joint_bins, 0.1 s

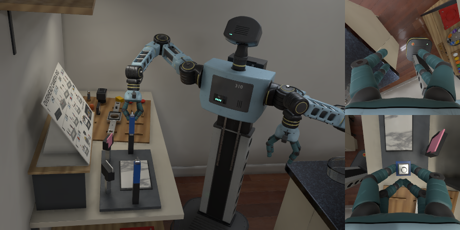R joints 64 127 -74 135 -73 55 -121, 312 -408 213, 32 20 -93, 59 -81 3, 19, tips 19 -16 130, 19 19 130, -19 6 130, -19 -3 131. L joints 82 79 -61 126 -78 108 -41, 361 300 300, 0 0 -100, 0 -100 0, 60, tips 19 38 131, 19 -38 131, -19 -37 131, -19 38 131. Torso joints 730. Base. Camera 1510 353 978, -81 -37 -46, -46 89 9

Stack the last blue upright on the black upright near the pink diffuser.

127 127 126 127 126 126 128 9 128 128 128 128 128 127 128 128 128 128 128 128 128 128 128 128 128 128 128 138 128 128 128 128 128 128 128 128 128 128 128 128 128 128 128 128
